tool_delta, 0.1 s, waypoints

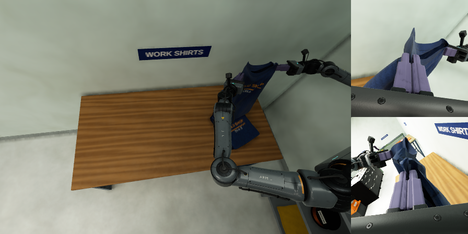R 658 698 693, -100 7 -3, 0 38 93, 3. L 423 699 615, 58 7 81, 77 -38 -52, 4. Base. Camera 1271, 7 89 44, 100 -8 0

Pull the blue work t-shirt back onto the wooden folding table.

R542479497494504499497 L546510503500500500502 B500500500
